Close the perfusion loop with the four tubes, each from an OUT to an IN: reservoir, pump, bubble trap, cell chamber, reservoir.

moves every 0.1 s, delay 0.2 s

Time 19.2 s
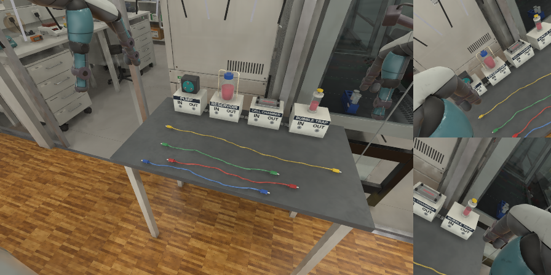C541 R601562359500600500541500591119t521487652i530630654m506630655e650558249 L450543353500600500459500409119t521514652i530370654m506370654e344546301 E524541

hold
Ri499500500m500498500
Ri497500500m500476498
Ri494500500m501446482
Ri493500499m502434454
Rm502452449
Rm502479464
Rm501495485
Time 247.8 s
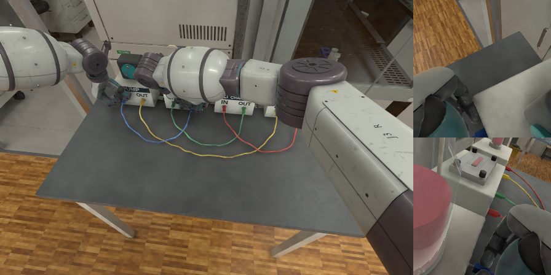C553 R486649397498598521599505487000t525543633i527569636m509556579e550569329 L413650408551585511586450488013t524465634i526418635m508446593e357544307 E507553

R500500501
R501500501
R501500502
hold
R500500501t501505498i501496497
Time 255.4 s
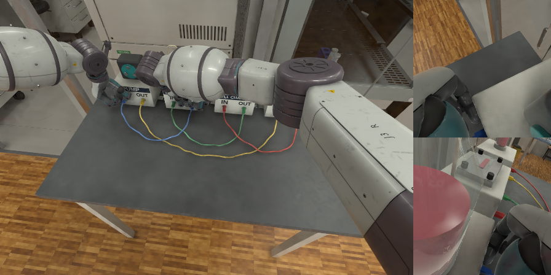C553 R486650400497598521599505488008t526537633i527577636m509555582e549569329 L413650408551585511586450489013t524465634i526418635m508446593e357544307 E507553

Rt499497500m500501505
hold
Rm500500502
hold
hold
hold
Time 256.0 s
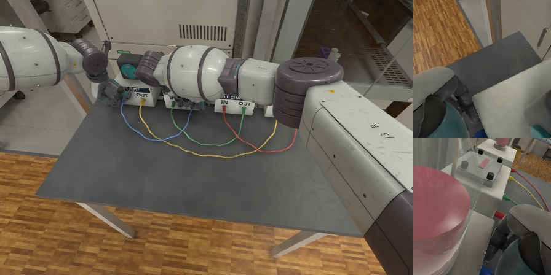C553 R486650400497598521599505488013t524535633i526581636m509554593e549569329 L413650408551585511586450489013t524465634i526418635m508446593e357544307 E507553

R500498499 L499498499
R500495497i500501500 L497495497
R501489493 L494490494
R502485489t500499500i500501500 L492486491t501502499i500498500
R504480483t500498500i499502500e514481504 L491482486
R506478478e516468506 L489481480
R508477473t500496500i499504499e519460507 L490480474t500504500i499496500
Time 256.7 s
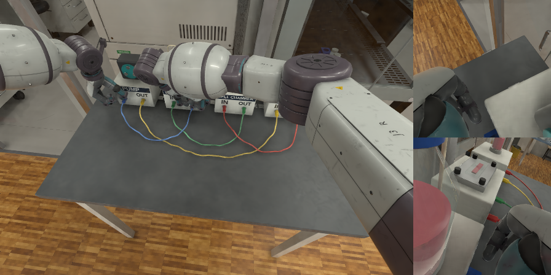C553 R486645397497598521599505488014t524534633i526582636m509554593e552568329 L411645405551585511586450488014t524466633i526417635m508446593e355543304 E507553

R512480469t500499500i500501499e521459505 L491481471t500502501i500498500
R517482467t500496500i500504500e523457503 L494483472t499505501i499495500
R523482469t500498500i500502500e526463500 L496484477t500502500i500498500
R527486470t500495500i499505500 L497488480t500505500i499496500
R529488472t500498500i499501500e531479496 L497489484t500502500i500499500
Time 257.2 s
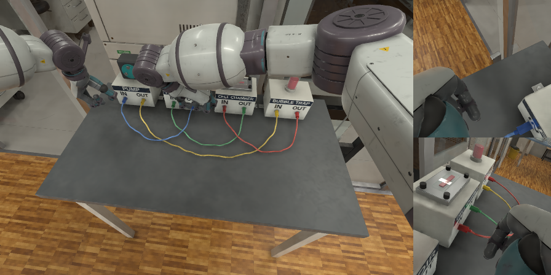C553 R492634382497597523599505488020t524530633i525587635m509554593e563549332 L406636393551585512586450488021t524471633i525413635m508446593e345539292 E507553

R530489474t500496500i499504500 L497490487t500504500i499496500
R531488476t500498500i500501500 L497491488t500501500i500499500
R534490477t500495502i499505502e533483492 L497493489t500504503i499496503
R536491479t500498500i500501500e528468491 L499492492t500502501i500499500
R537493481t499496505i499504504e523457490 L498493493t499505505i499496505
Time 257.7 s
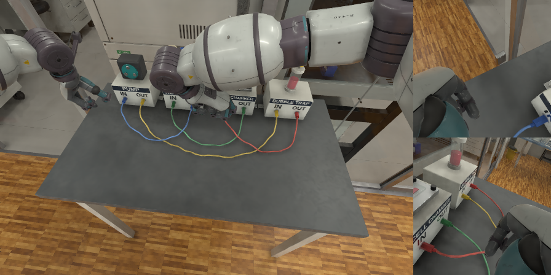C553 R507628368497598522599506488026t524526633i525591635m509554593e579538330 L405631385551585511586450489027t524475633i525409635m508446593e341538284 E507553

R538493482t500498503e524462488 L498494494t499503503i499498503
R538494483t496495509i498505508 L498495493t497505508i499496507
R539494483t498497505i499501501 L499495494t498502505i500499501
R540495485t499496506i499503505 L499494495t497503506i499496506
R540495485t500499502i500500501 L499495495t499501502i499499501
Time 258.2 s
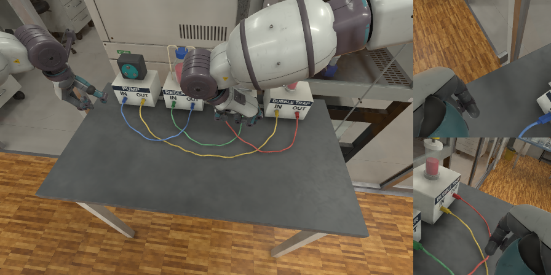C553 R526625359497598522599506488036t522520641i523597643m509554593e594523324 L404627381551585511586450488036t522481641i523403642m508446593e339538280 E507553

R539495485t499497505i499504507 L499495495t500503505i499496507
R538495485t500498504i500501502e533491480 L499496495t501502503i499499501
R538497485t500497504i499504506 L499496495t501503505i499496507e498498495
R538498486t501500501i500501502 L498496495t501500502i500500502
R539496487t501498504i500501506 L499494496t500502504i500497506
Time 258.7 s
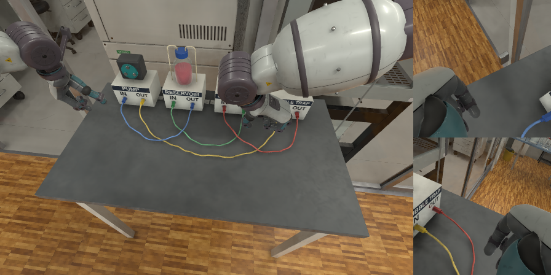C553 R545622351497598521599506488042t521515648i522600648m509554593e612518314 L403624378551585511586450488042t521485648i522400648m508446593e337538276 E507553

R539500484i500500501 L499499494i500500501
R540498486t500497503i500504503 L499496496t499504503i500496503
R540496487i500501501 L499494497t501501501i500500501
R539497486t503496501i500504502 L499496495t501504501i500496501
R538497486t501498501i500500501 L499496495t500501500i500500501
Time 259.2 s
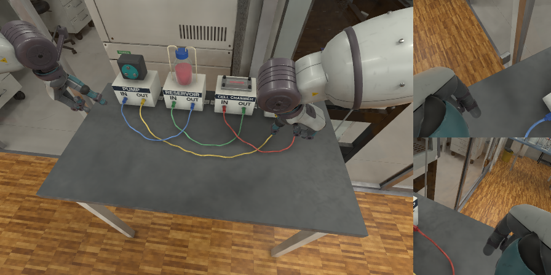C553 R565622344497598521599506488047t522512652i522605653m509554593e630517301 L402623377551585511586450488048t521488653i521395654m508446593e336538274 E507553

R536498487t499496501i500504501e527498469 L498496496t499504500i500496500
R533498489t498500500i500499500 L499497497t499501500i501500500e498500497
R527499491t499497500i500503500 L499498497t500504500i500497500
R522496494 L499495500t500501500i500499500
R515499495t500494500i500506500 L499499498t501504500i500496500
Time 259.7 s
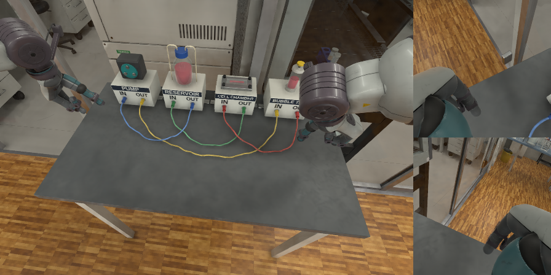C553 R584619336497598521599506488051t522509653i522607655m509554593e645515283 L402620373551585511586450489052t521491653i522393655m508446593e335537271 E507553

R509501497t500492500i500508500 Lt500506500i500494500
Rt500490500i500510500 Lt500510500i500491500
R501500501t500489500i500511500 Lt500511500i500490500
Rt500489499i500510499 Lt500511500i500491500
Rt500490499i500509498 Lt500510499i500490498
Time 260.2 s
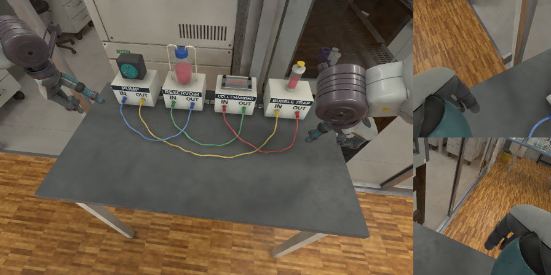C553 R589619335497598521599505488068t522498653i521619655m509554593e650516276 L402619373551585511586450489066t521501653i521383655m508446593e334537270 E507553

Lt500507498i500493498
hold
hold
Lt500501500
hold
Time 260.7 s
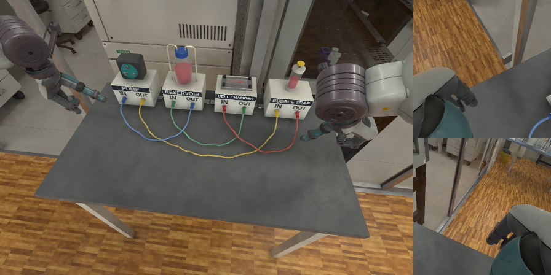C553 R589619335497598521599505488085t522486652i521628653m509554593e650516276 L402619373551585511586450489084t521513652i521371653m508446593e334537271 E507553

hold
hold
hold
hold
hold
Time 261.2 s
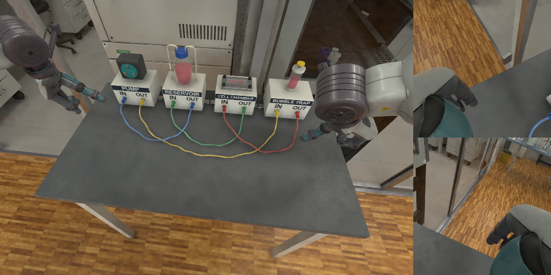C553 R589619335497598521599505488085t522486652i521628653m509554593e650516276 L402619373551585511586450489085t521514652i521371653m508446593e334537270 E507553

hold
hold
hold
hold
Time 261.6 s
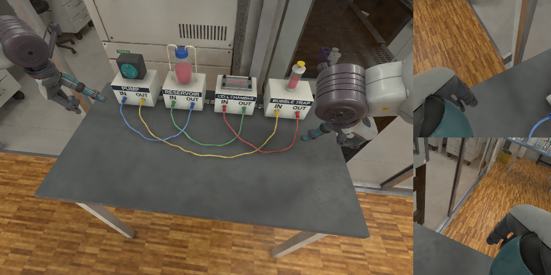C553 R589619335497598521599505488085t522486652i521628653m509554593e650516276 L402619373551585511586450489085t521514652i521371653m508446593e334537270 E507553

hold
hold
hold
hold
hold
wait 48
done
